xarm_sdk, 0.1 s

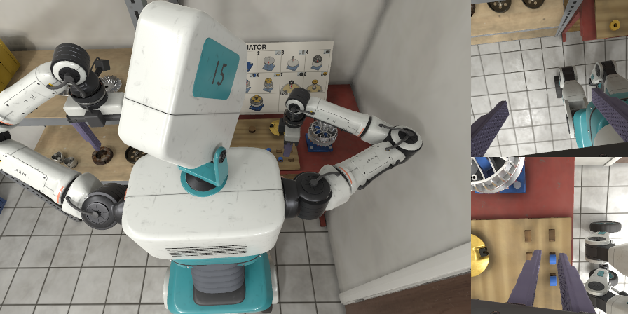R 356 -268 80, 0 -1 -100, -98 20 0, 26. L 231 241 331, 0 0 -100, 0 -100 0, 128. Base. Camera -215 -67 912, 55 0 -83, -4 -100 -2
right.set_servo_cartesian([356.0, -267.9, 80.4, -179.8, -0.6, -101.3])
right.set_gripper_position(171)
left.set_servo_cartesian([231.3, 240.5, 331.4, 180.0, 0.0, 0.0])
left.set_gripper_position(850)
base.move(0.0, 0.0, 0.0)

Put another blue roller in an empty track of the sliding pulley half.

right.set_servo_cartesian([350.6, -251.5, 62.4, -179.9, 0.1, -92.8])
left.set_servo_cartesian([231.1, 240.4, 331.3, 180.0, 0.0, 0.0])
base.move(0.0, 0.1, 0.0)
